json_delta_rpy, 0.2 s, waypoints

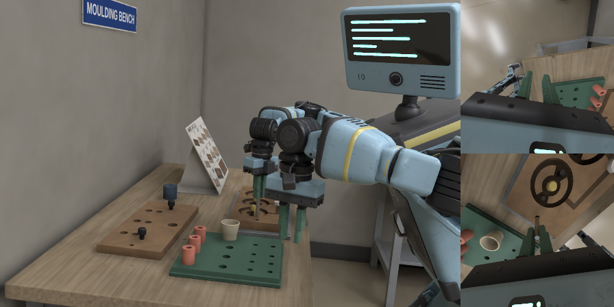R 504 -126 104, 0 0 -100, -68 -73 0, 11. L 428 402 171, 0 0 -100, 91 -42 0, 21. Base. Camera 489 1351 519, 8 -98 -19, -99 -9 6

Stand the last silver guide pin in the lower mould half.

{"right": {"position": {"x": 0.0, "y": 0.0, "z": -8.0}, "rotation": {"roll": -0.4, "pitch": -0.6, "yaw": 0.1}, "grip": 0.00}, "left": {"position": {"x": -0.8, "y": 0.5, "z": -0.9}, "rotation": {"roll": 0.3, "pitch": 0.0, "yaw": -0.2}}, "base": {"forward": 0.1, "left": 0.2, "turn_left": 0.0}}
